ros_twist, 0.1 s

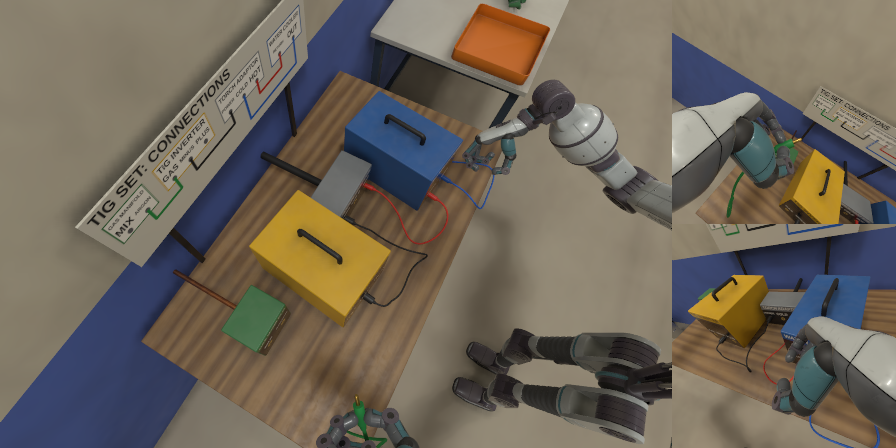R 532 -326 269, -24 61 -75, 97 10 -23, 19, tips 24 31 133, 25 86 135, 9 55 94. L 596 408 631, 45 -63 -64, -76 -64 9, 0, tips 26 -44 133, 28 -71 136, 9 -56 78. Base. Camera 648 390 1211, 19 -35 -92, -88 -48 0

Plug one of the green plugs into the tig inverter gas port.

right_twist: {linear: {x: 0.000, y: 0.000, z: 0.000}, angular: {x: 0.00, y: 0.00, z: 0.00}}
right_gripper: {position: 0.019}
right_thumb: {thumb_x: 0.000, thumb_y: 0.000, thumb_z: 0.000}
right_index: {index_x: 0.000, index_y: 0.000, index_z: 0.000}
right_middle: {middle_x: 0.000, middle_y: 0.000, middle_z: 0.000}
left_twist: {linear: {x: 0.000, y: 0.000, z: 0.000}, angular: {x: 0.00, y: 0.00, z: 0.00}}
left_gripper: {position: 0.000}
left_thumb: {thumb_x: 0.000, thumb_y: 0.000, thumb_z: 0.000}
left_index: {index_x: 0.000, index_y: 0.000, index_z: 0.000}
left_middle: {middle_x: 0.000, middle_y: 0.000, middle_z: 0.000}
cmd_vel: {linear: {x: 0.000, y: 0.000}, angular: {z: 0.00}}
